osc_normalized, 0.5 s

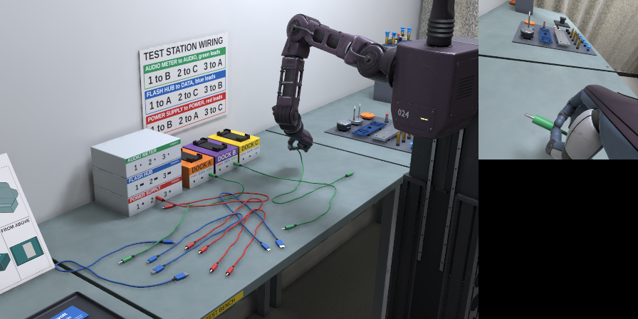R 26 -506 915, -6 -41 -91, -95 30 -7, 0, tips 14 30 90, 16 44 91, 6 38 53, -8 36 47, -19 35 43. Base. Camera 1411 846 1642, -60 -71 -37, -77 64 1

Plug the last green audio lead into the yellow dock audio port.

[0.116, -0.217, -0.005, 0.016, -0.038, 0.507, 1.00, 0.000, 0.000, 0.000, 0.000, 0.000, 0.000, 0.000, 0.000, 0.000, 0.000, 0.000, 0.000, 0.000, 0.000, 0.000, 0.000, 0.000, 0.000]
